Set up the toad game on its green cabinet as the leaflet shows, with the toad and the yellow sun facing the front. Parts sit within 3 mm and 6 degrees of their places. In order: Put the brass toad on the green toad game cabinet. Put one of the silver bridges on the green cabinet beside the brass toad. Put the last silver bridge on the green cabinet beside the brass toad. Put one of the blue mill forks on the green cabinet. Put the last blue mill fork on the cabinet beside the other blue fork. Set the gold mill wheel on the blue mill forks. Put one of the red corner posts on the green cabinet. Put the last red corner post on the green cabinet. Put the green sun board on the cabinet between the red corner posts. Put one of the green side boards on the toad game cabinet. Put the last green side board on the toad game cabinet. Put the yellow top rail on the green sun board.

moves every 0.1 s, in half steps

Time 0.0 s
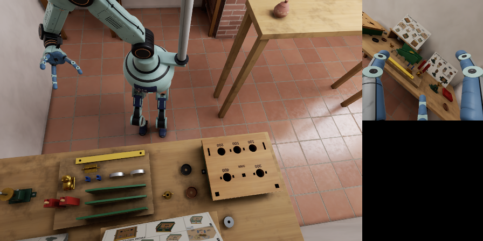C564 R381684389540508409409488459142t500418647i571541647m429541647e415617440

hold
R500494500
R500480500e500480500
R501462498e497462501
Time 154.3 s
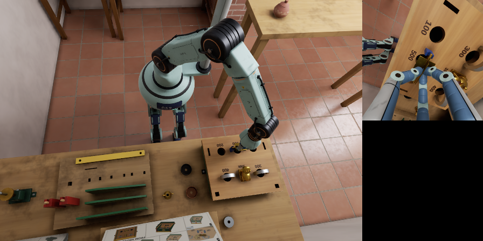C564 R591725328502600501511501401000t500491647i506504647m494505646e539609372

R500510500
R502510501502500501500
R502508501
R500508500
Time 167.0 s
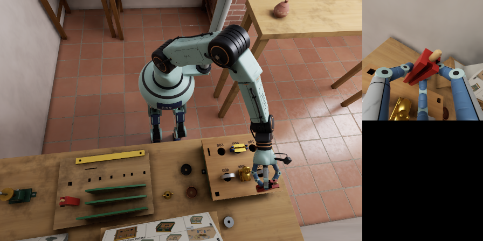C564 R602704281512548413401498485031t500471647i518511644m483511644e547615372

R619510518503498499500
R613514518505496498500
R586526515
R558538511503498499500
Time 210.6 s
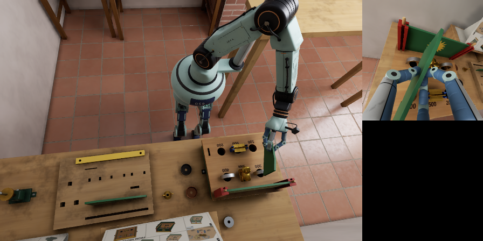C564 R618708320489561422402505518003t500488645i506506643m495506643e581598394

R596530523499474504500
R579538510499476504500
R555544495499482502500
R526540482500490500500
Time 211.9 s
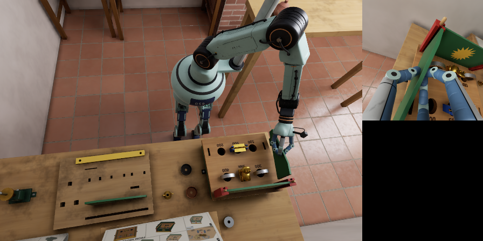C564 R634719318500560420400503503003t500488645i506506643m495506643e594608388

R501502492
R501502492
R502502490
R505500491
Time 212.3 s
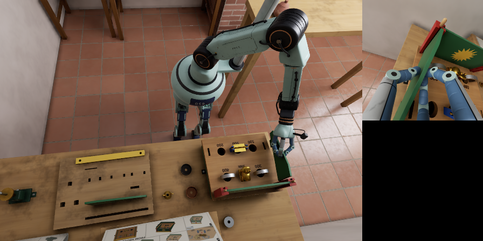C564 R634720316500560420400504503003t500488645i506506643m495506643e594609387

R506500496
R501500496500496500500
R493500495500492500500
R489500496500492500500
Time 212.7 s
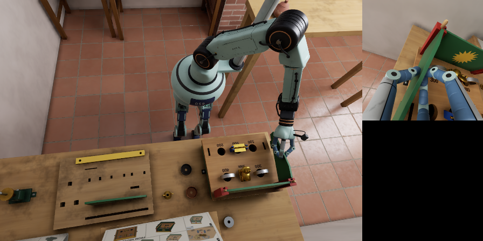C564 R634720315502560420400504500003t500488645i506506643m495506643e593609387

R487500500500490500500
R487500500498490499500
R487500500498490499500
R490498498500490500500
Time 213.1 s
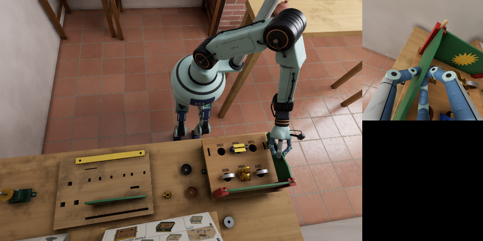C564 R632720315508559420400504493003t500488645i506506643m495506643e590607386

R490498498500490500500
R490500498498490499500
R489500500497490501500
R492498499
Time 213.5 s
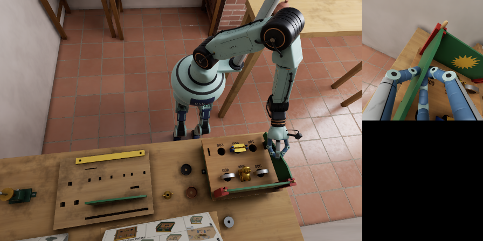C564 R630720315514558420401504485003t500488645i506506643m495506643e588606385

R496498500500498500500
R500500500
hold
hold
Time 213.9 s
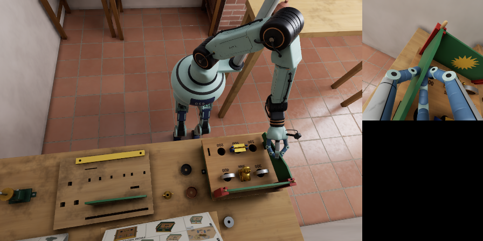C564 R629720315515558420401504484003t500488645i506506643m495506643e587606385

R502502501502500501500
R502506501
R501508503502502501500
R499506504
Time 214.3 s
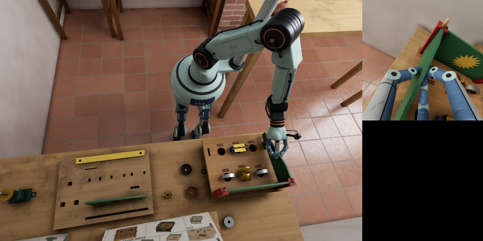C564 R630721315514559421401503485003t500488645i506506643m495506643e588607385

R500506500503500499500
R499510497504500500500
R499512497504500501500
R500512500504500501500
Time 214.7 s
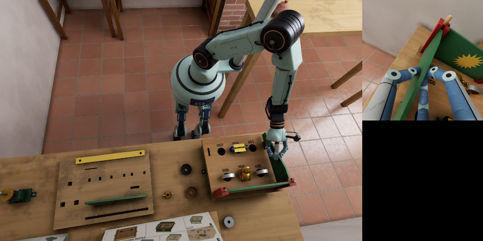C564 R629723314514561422401504485003t500487645i506506643m495506642e588607384

R501512503
R499496504500500500500
hold
hold
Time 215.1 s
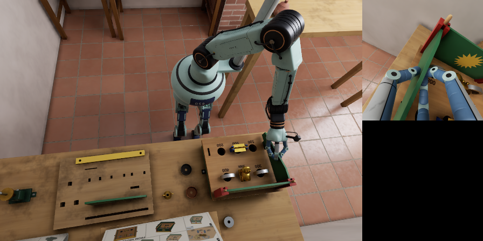C564 R629723314514561422401504485003t500487645i506506643m495506642e588607384

hold
hold
hold
R500498504
R500494506498498499500
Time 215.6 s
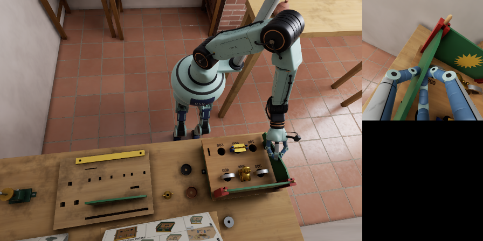C564 R629723314514561422401504485003t500487645i506506643m495506642e588607384

R498492506496498499500
R499490504494498500500
R499492502494498500500
R500500500496500499500
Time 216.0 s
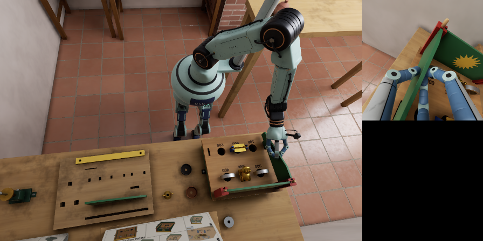C564 R629721315516558420401504484003t500487645i506506643m495506642e588606385

R500506500
R501506503
R499506502502500501500
R499506502
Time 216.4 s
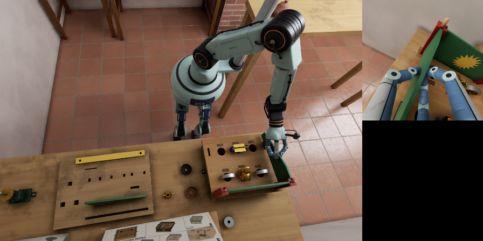C564 R629722315515558420401504484003t500487645i506506643m495506642e588607384

R499506502
R499508502504500501500
R499510502
R499498504500500500500
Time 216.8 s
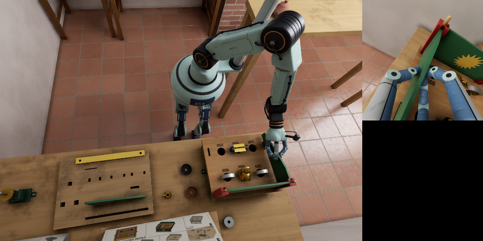C564 R629723314515559421401504484003t500487645i506506643m496506642e589608384

hold
hold
hold
hold
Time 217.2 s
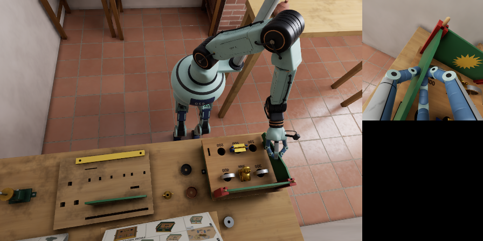C564 R629722314515559420401504484003t500487645i506506643m495506642e588607384

hold
R500500504502500501500
R499498504
R499494502501500498500
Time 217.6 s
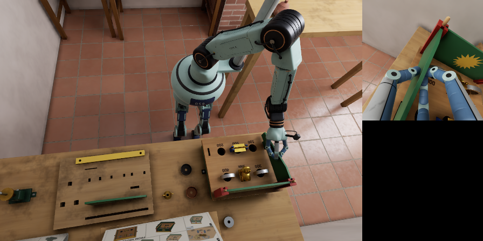C564 R629722315515559421401504484003t500487645i506506643m495506642e588607384

R500494500
R500494500
R500500500
R500506500
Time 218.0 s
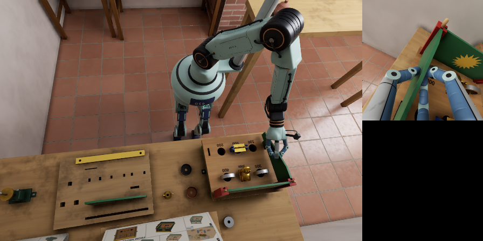C564 R629721315516559421401505484003t500487645i506506643m495506643e587606385

R499508502
R499506502
R499506502
R499506502502500501500
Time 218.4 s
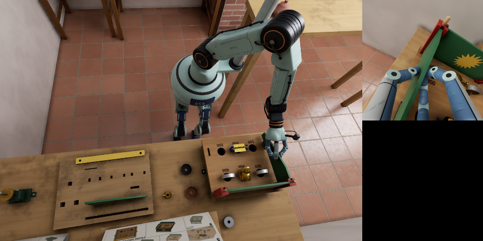C564 R629722314515559421401505485003t500487645i506506643m496506642e588607384

R499506502
R499508502504500501500
R499510502
R500500500500500500500
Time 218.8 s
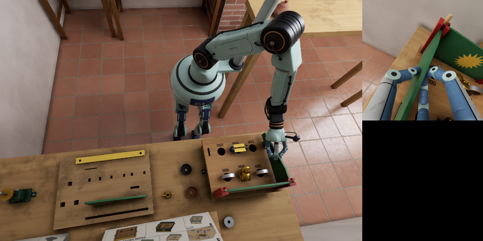C564 R629723314515560422401505485003t500487645i506506643m496506642e588608383

R498496506500500500500
hold
hold
hold
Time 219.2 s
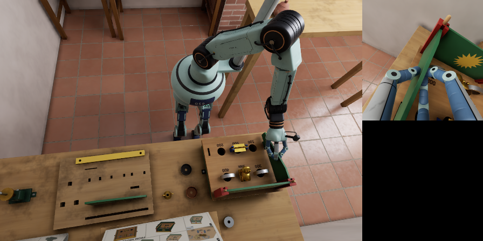C564 R629723314515560421401505485003t500487645i506506643m496506642e588607384

R501502503
hold
R499500504
R499496504
